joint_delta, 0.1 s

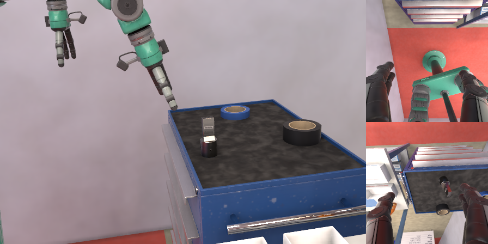R joints 19 4 0 18 3 26 -91, 597 -388 224, 32 -8 -94, 31 95 3, 126, tips 0 -75 146, 12 74 147, -12 74 147. L joints -26 3 -1 14 1 38 94, 436 19 290, 0 0 -100, -38 -93 0, 126, tips 0 75 145, 12 -74 147, -12 -74 147. Camera 216 -1210 467, 43 84 -33, 88 -47 -6

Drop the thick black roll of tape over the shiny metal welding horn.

R484511497500504468506500
